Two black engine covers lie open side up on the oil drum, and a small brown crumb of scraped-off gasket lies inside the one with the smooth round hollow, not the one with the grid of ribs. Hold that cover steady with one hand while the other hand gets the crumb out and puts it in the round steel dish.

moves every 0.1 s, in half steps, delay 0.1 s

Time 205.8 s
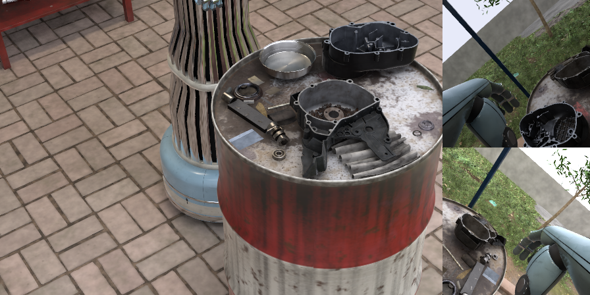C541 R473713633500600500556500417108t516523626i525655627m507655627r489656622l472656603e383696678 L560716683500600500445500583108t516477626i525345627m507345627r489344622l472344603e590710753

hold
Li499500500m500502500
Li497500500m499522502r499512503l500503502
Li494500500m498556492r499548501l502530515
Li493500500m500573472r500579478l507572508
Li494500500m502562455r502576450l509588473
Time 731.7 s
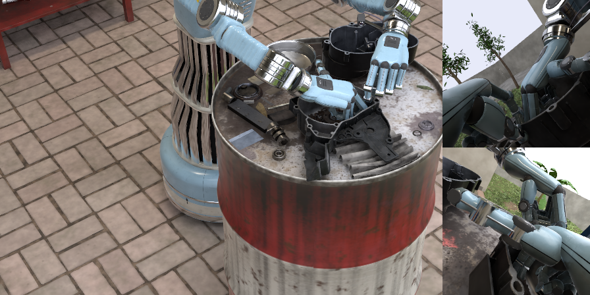C541 R554780592502599513600498499042t624540541i520598627m505598627r491558563l479558556e483739649 L571767592483595474526529592000t519423626i524406625m507431582r491437572l479439563e568754705

hold
R501498499500502497500e482520492
R501498499499502493500e463546482
R499498501501502489500
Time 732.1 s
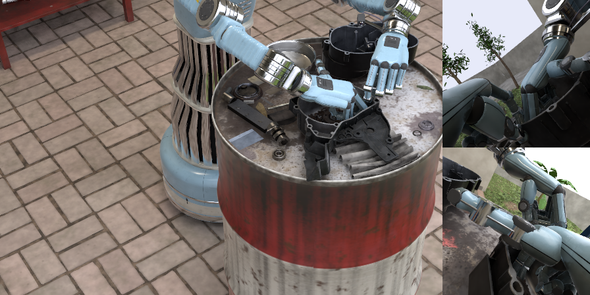C541 R555780592504599512600496498042t624540541i519598627m505598627r491559563l479558556e479744647 L571767592483595474526529592000t519423626i524406625m507431582r491437572l479439563e568754705

R496496501501504486500
R497494500499504484500
R497496500498506486500
R500496500499510487500
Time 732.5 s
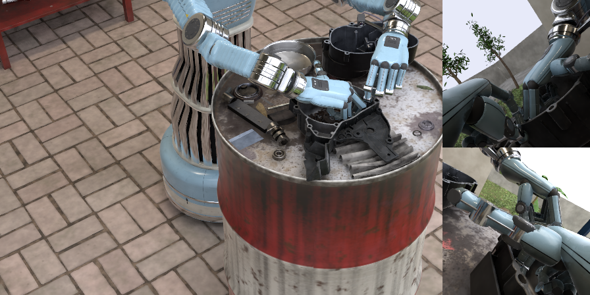C541 R555779592513598512599487496042t624540541i519598627m505598627r491559563l479558556e470755644 L571767592483595474526529592000t519423626i524406625m507431582r491437572l479439563e568754705

R497494500499512487500
R494486500498512489500
R492480497498512491500
R485472498500512497500
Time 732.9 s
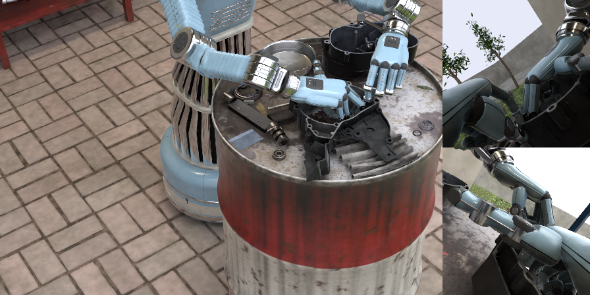C541 R554777591522597508597479487042t624540541i519598627m505598627r491559563l479558556e462762644 L571767592483595474526529592000t519423626i524406625m507431582r491437572l479439563e568754705

R480468499501512504500
R486466499501512510500
R494470500502510511500
R500472500502510511500
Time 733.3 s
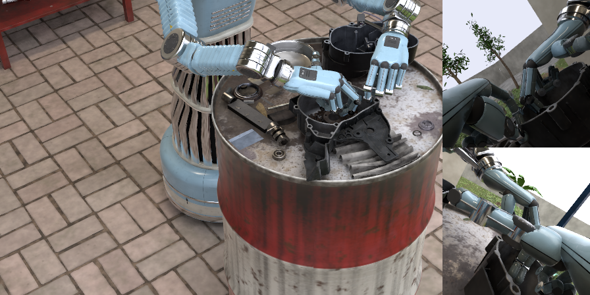C541 R551770591518598507596484477042t624540541i519598627m505598627r491559563l479558556e459758643 L571767592483595474526529592000t519423626i524406625m507431582r491437572l479439563e568754705

R499472499501510513500
R499474501502510514500
R500476500502512511500
R501480501501512510500
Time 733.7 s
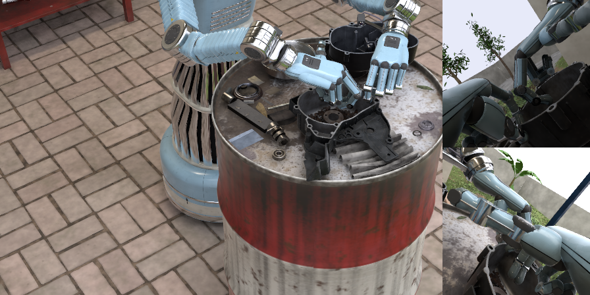C541 R551765591510599508595493470042t624540541i519598627m505598627r491559563l479558556e461752642 L571767592483595474526529592000t519423626i524406625m507431582r491437572l479439563e568754705

R500484503501514510500
R501484504502514509500
R501486504502514509500
R503486503502514509500
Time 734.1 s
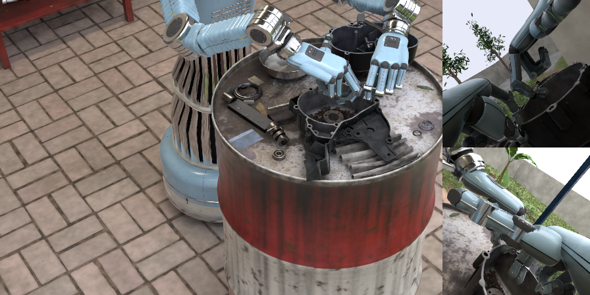C541 R550761591504600509592500460042t624540541i519598627m505598627r491559563l479558556e462748642 L571767592483595474526529592000t519423626i524406625m507431582r491437572l479439563e568754705

R503486503501514510500
R503484503501514510500
R501486504502514509500
R500488503505512509500
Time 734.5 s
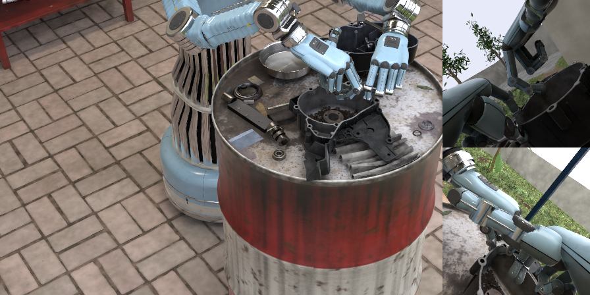C541 R551759591498599510586507450042t624540541i519598627m505598627r491559563l479558556e465744642 L571767592483595474526529592000t519423626i524406625m507431582r491437572l479439563e568754705

R499492501504512510500
R500494503504514510500
R500494503505514509500
R500494503505512509500
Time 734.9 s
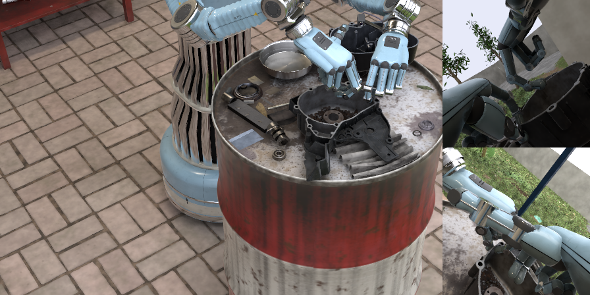C541 R550757592492599514580515442042t624540541i519598627m505598627r491559563l479558556e469740643 L571767592483595474526529592000t519423626i524406625m507431582r491437572l479439563e568754705

R499494501504512510500
R497494503504514510500
R500494503505514509500
R500494503505512509500
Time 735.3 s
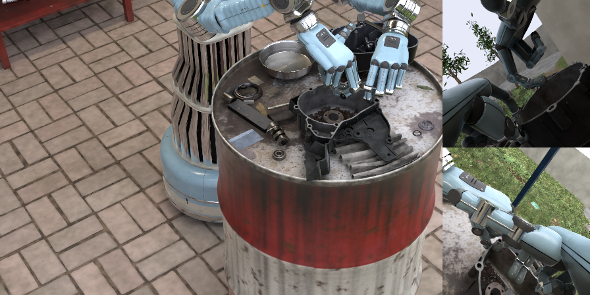C541 R550756592487597519573523435042t624540541i519598627m505598627r491559563l479558556e473735645 L571767592483595474526529592000t519423626i524406625m507431582r491437572l479439563e568754705

R500496503504510507500
R499496501503510506500
R499496501503508506500
hold
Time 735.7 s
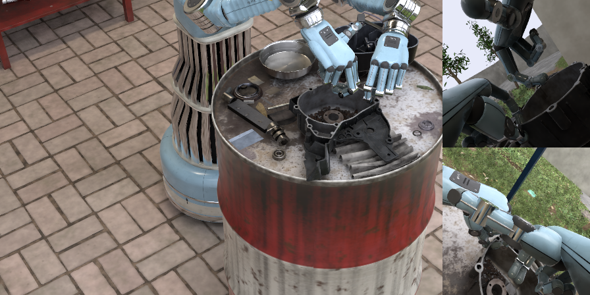C541 R549755593483596524565529430042t624540541i519598627m505598627r491559563l479558556e477732647 L572767592483595474526529592000t519423626i524406625m507431582r491437572l479439563e568754705

hold
hold
Rt489495534i497533502m502472459r500504508l500502504
Rt468490561i497550501
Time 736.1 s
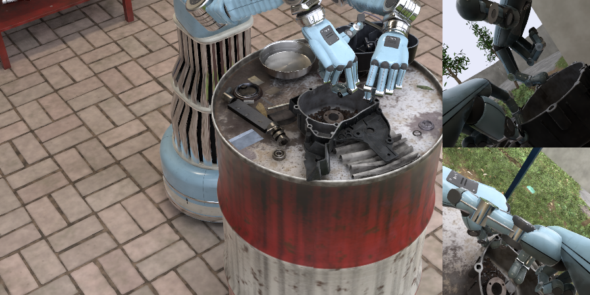C541 R549755593483596524565529430042t624540541i519599627m505597627r491559563l479558556e477732647 L571767592483595474526529592000t519423626i524406625m507431582r491437572l479439563e568754705

Rt438485573i497547501
Rt413488555i499529497m501495490r500501502l501500502
Rt425493528m500498494r500501501l501500502
Rm500499495l501500502
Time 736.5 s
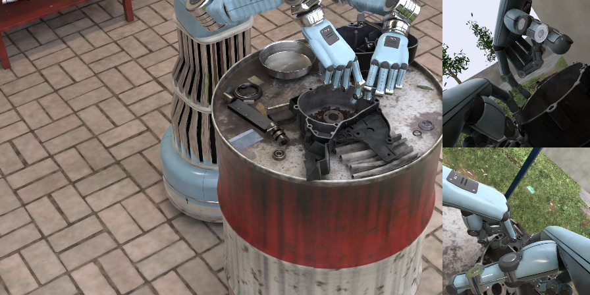C541 R549755593483596524565529430071t550523624i516652629m507569586r491562571l479560560e477732647 L571767592483595474526529592000t519423626i524406625m507431582r491437572l479439563e568754705

hold
Rt492501500l501501501
hold
hold
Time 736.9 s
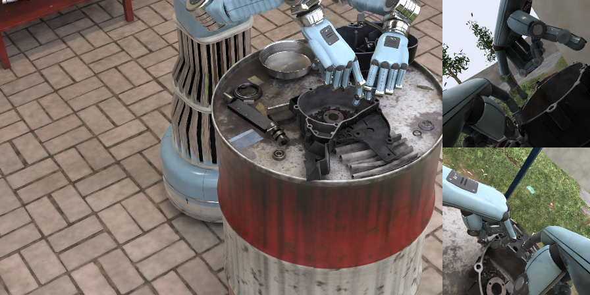C541 R549755593483596524565529430073t518523627i516655628m507569582r491563572l479560562e477732647 L571767592483595474526529592000t519423626i524406625m507431582r491437572l479439563e568754705

hold
hold
hold
hold
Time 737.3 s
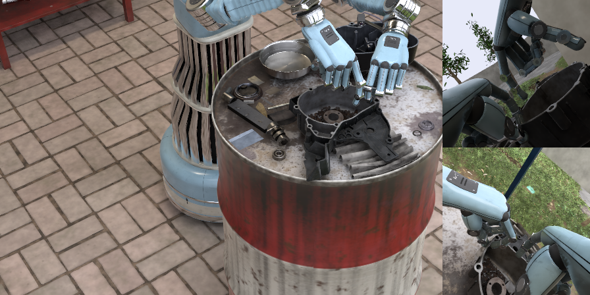C541 R549755593483596524565529430072t516523627i516655628m507569582r491563572l480560562e477732647 L571767592483595474526529592000t519423626i524406625m507431582r491437572l479439563e568754705

hold
hold
Rt507499500m499498502r499495499l501498498
Rt509499500m498503507r499498494l501499495
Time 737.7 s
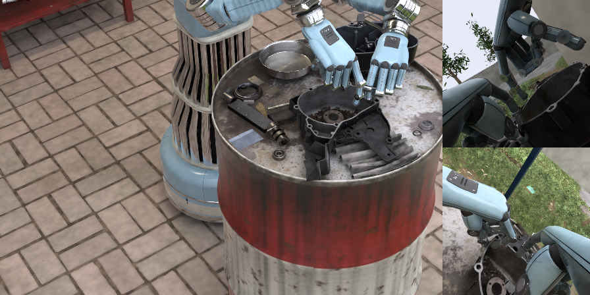C541 R549755593483596524565529430072t518523627i516655628m507568582r491562572l480560562e477732647 L571767592483595474526529592000t519423626i524406625m507431582r491437572l479439563e568754705

Rt509499500l501499495
Rt509499499m499504507r500499493l501499496
Rt509499499m500504507r500498495
Rt509499499m500505507
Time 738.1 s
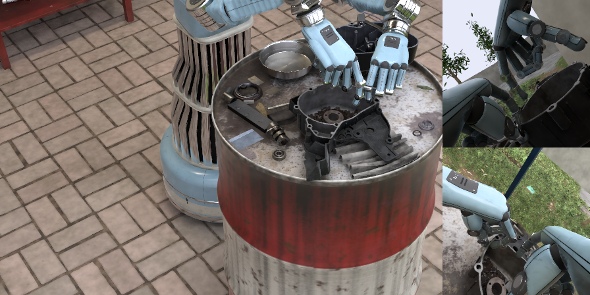C541 R549755593483596524565529430075t530522626i516655628m505572591r491559565l479559556e477732647 L571767592483595474526529592000t519423626i524406625m507431582r491437572l479439563e568754705

Rt509499499m500505507
Rt509500498m500506507
Rt509500498m500506507
Rt509500498m500506507
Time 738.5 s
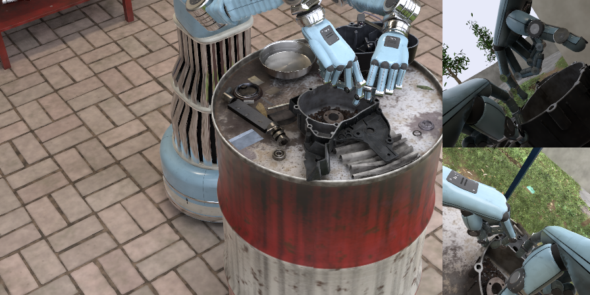C541 R549755593483596524565529430079t541522625i516655628m505579600r491558564l479558556e477732647 L571767592483595474526529592000t519423626i524406625m507431582r491437572l479439563e568754705

Rt509499498m500507506
Rt509499498m500507506
Rt509500497m500508506
Rt509500497m499508506
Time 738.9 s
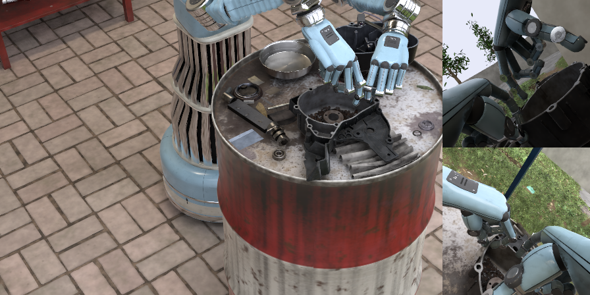C541 R549755593483596524565529430084t553521622i516655628m505588608r491558564l479558556e477732647 L571767592483595474526529592000t519423626i524406625m507431582r491437572l479439563e568754705

Rt508499496m500509505
Rt508500496m501509505
Rt508500496m501509505
Rt508500496m501510504
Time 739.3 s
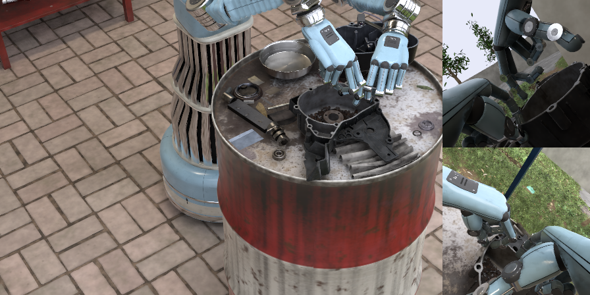C541 R549755593483596524565529430088t563522618i517656627m506598615r491558564l479558556e477732647 L571767592483595474526529592000t519423626i524406625m507431582r491437572l479439563e568754705

Rt508499496m500510504
Rt508499496m500510504
Rt508500495m500510503
Rt508501495m501511503
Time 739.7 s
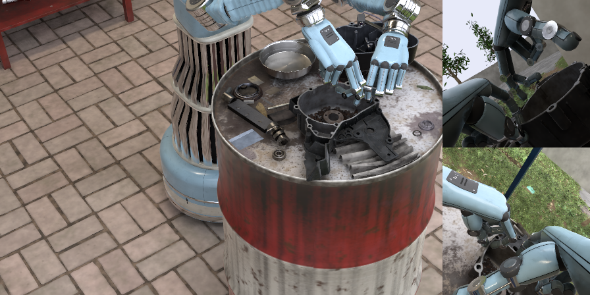C541 R549755593483596524565529430096t574521613i517656627m505610620r491558564l479558556e477732647 L571767592483595474526529592000t519423626i524406625m507431582r491437572l479439563e568754705

Rt508500495m501511502
Rt507494493m501511502
Rt506493492m500512501
Rt507496493m500512501
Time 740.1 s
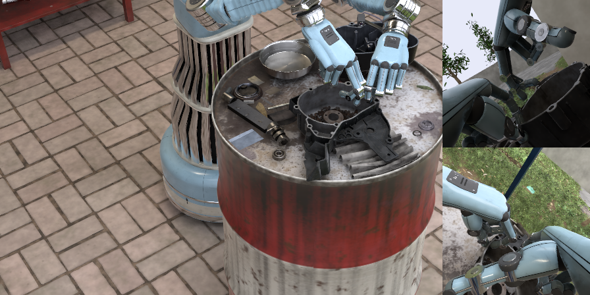C541 R549755593483596524565529430106t583517605i517656627m506624623r491558564l479558556e477732647 L571767592483595474526529592000t519423626i524406625m507431582r491437572l479439563e568754705

Rt507501494m501512500
Rt507501494m501512500
Rt507500493m501512500
Rt507502494m501509500
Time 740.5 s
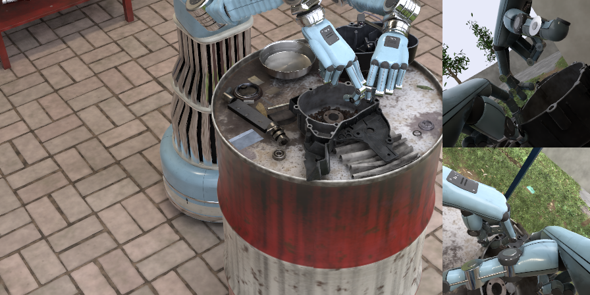C541 R549755593483596524565529430108t592518597i517656627m505638623r491558564l479558556e477732647 L571767592483595474526529592000t519423626i524406625m507431582r491437572l479439563e568754705

Rt507502494m501507501
Rt507502494m501506501
Rt506501493m501505501
Rt505498492m501505501
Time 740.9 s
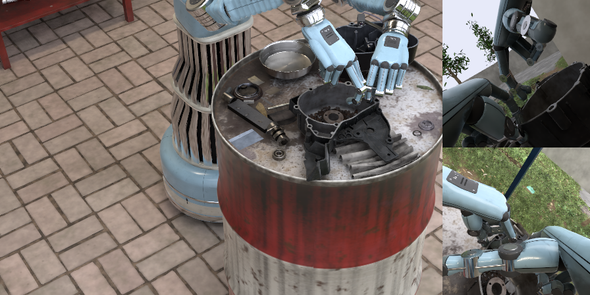C541 R549755593483596524565529430108t601525591i517656627m505646625r491558564l479558556e477732647 L571767592483595474526529592000t519423626i524406625m507431582r491437572l479439563e568754705

Rt505498491m501504501
Rt505501492m501504501
Rt505503493m501504501
Rt505503493m501504501
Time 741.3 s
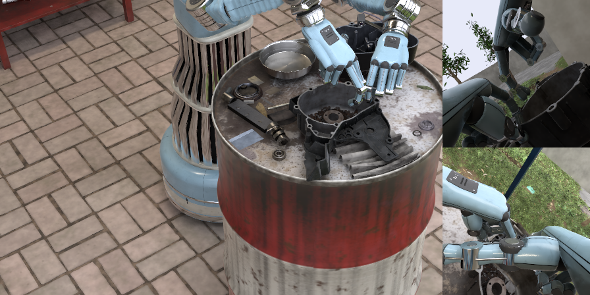C541 R549755593483596524565529430108t608526580i518656627m505651626r491558564l479558556e477732647 L571767592483595474526529592000t519423626i524406625m507431582r491437572l479439563e568754705

Rt505504493m501505501
Rt505503493m501505501
Rt504503492m501505501
Rt504502492m501503500
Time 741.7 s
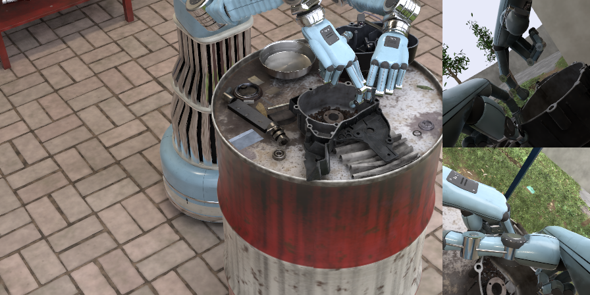C541 R549755593483596524565529430108t613530572i518656627m505656627r491558564l479558556e477732647 L571767592483595474526529592000t519423626i524406625m507431582r491437572l479439563e568754705

Rt504502492
Rt504502492
Rt503502492
Rt503501491
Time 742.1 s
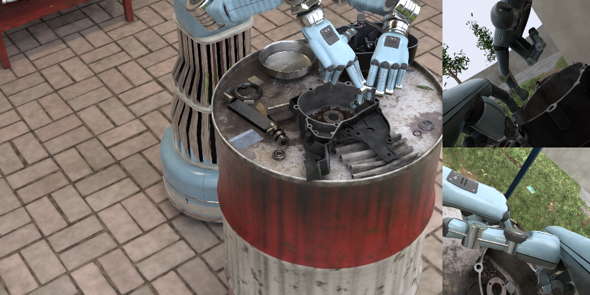C541 R549755593483596524565529430108t618532562i517656627m505657627r491558564l479558556e477732647 L571767592483595474526529592000t519423626i524406625m507431582r491437572l479439563e568754705

Rt503501491
Rt503503492
Rt502502491
Rt502500490
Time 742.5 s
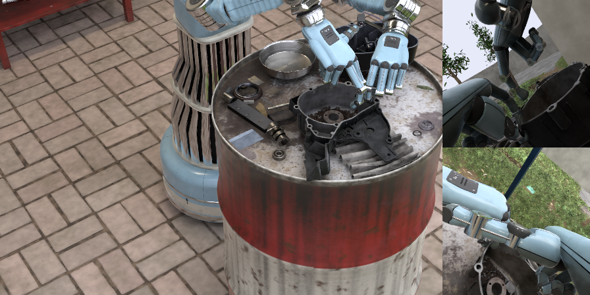C541 R549755593483596524565529430105t622535551i517656627m505657627r491558564l479558556e477732647 L571767592483595474526529592000t519423626i524406625m507431582r491437572l479439563e568754705

Rt502500491
Rt501502492
Rt500499494
Rt500497496
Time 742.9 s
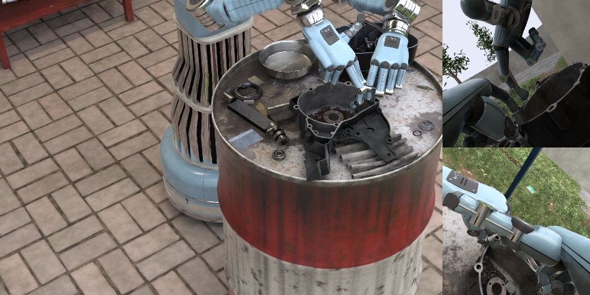C541 R549755593483596524565529430104t623536541i517656627m505657627r491558564l479558556e477732647 L571767592483595474526529592000t519423626i524406625m507431582r491437572l479439563e568754705

Rt500496498
Rt500497499
Rt500499500
hold
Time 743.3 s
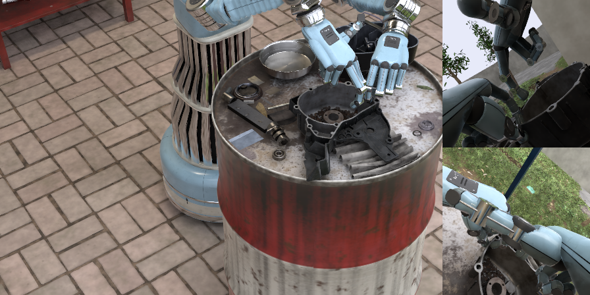C541 R549755593483596524565529430103t624537540i517656627m505657627r491558564l479558556e477732647 L571767592483595474526529592000t519423626i524406625m507431582r491437572l479439563e568754705

hold
hold
hold
hold
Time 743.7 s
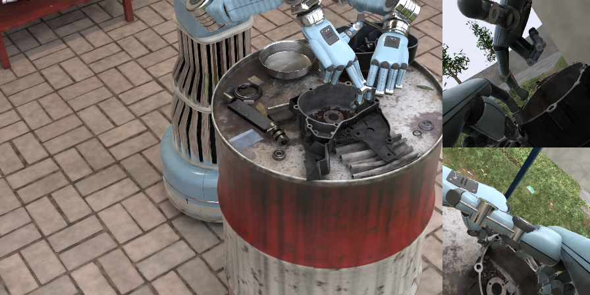C541 R549755593483596524565529430102t624538541i517656627m505657627r491558564l479558556e477732647 L571767592483595474526529592000t519423626i524406625m507431582r491437572l479439563e568754705

R496498501500490497500
R492498500499480496500
R487498498500474494500
R487498501502470493500
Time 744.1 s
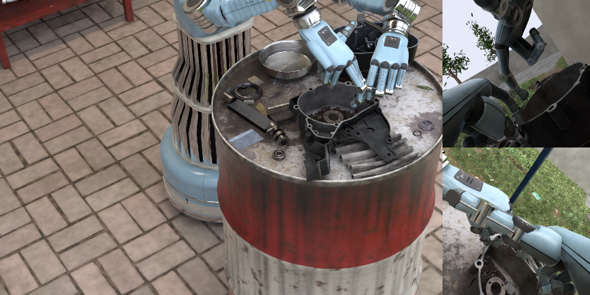C541 R548755592483596522574527439103t624537540i517656627m505657627r491558564l479558556e475733646 L571767592483595474526529592000t519423626i524406625m507431582r491437572l479439563e568754705

R487500501502470493500
R486500499500470494500
R486498499499470493500
R487498501500470492500
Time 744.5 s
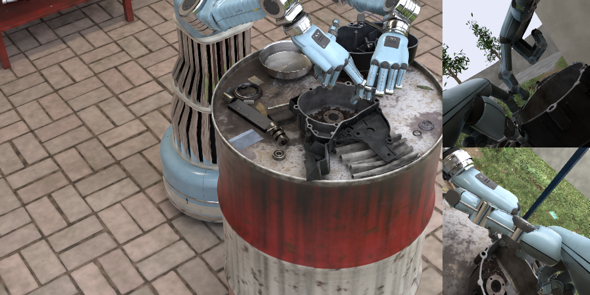C541 R545755592483597518588523458103t624537540i517656627m505657627r491558564l479558556e472734645 L572767592483595474526529592000t519423626i524406625m507431582r491437572l479439563e568754705

R489500499502472493500
R490498501500472494500
R490498501499476496500
R492500500500484497500
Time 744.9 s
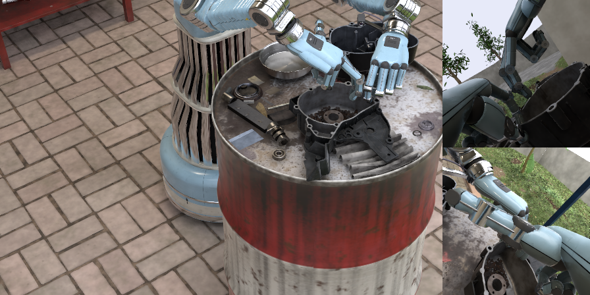C541 R543755592484598514596519478103t624537540i517656627m505657627r491558564l479558556e474731646 L571767592483595474526529592000t519423626i524406625m507431582r491437572l479439563e568754705

R497500500501492499500
hold
hold
R499498501
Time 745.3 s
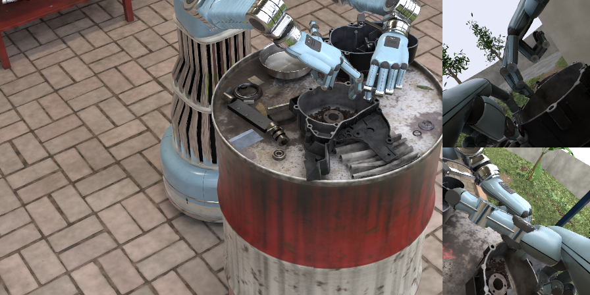C541 R542755592485598515597518481103t624537540i517656627m505657627r491558564l479558556e476729647 L571767592483595474526529592000t519423626i524406625m507431582r491437572l479439563e568754705

hold
hold
hold
hold
